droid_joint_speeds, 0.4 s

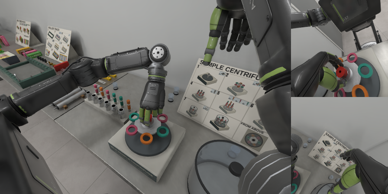R joints 131 34 -84 69 -89 99 -144, 520 -213 422, 0 0 -100, 100 0 0, 96, tips 15 -12 123, 21 106 124, 4 106 125, -13 107 122, -28 104 102. L joints 98 -1 -78 54 128 -106 -88, 429 -68 171, 0 -1 -100, 90 43 0, 34, tips 17 -22 124, 26 -71 126, 6 -72 125, -10 -42 56, -22 -42 51. Torso joints 328. Base. Camera 164 -306 550, 57 54 -62, 67 -74 -3

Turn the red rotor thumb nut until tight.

[0.00, 0.00, 0.00, 0.00, 0.00, 0.00, 0.00, 0.00, 0.000, 0.000, 0.000, 0.000, 0.000, 0.000, 0.000, 0.000, 0.000, 0.000, 0.000, 0.000, 0.000, 0.000, 0.000, -0.01, 0.05, 0.01, 0.08, 0.00, 0.07, 0.10, 0.56, -0.001, -0.003, 0.000, -0.005, 0.006, -0.002, 0.000, 0.005, 0.000, 0.000, -0.001, 0.012, 0.003, 0.007, 0.014, 0.000, 0.000, 0.000, 0.000]
